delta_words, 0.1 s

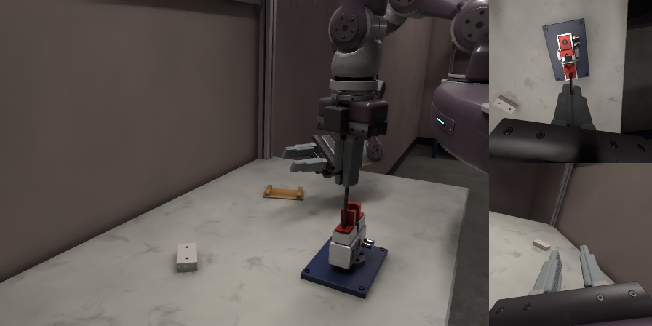R 108 242 828, -89 -4 -46, -37 -51 77, 32. L 163 199 580, 1 100 -1, 62 -1 -78, 4. Base. Camera 378, 0 29 96, 100 0 0

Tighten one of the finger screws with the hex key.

R right 0 tipaway 0 L down 3 away 1 cw 28 close 4 B500500500
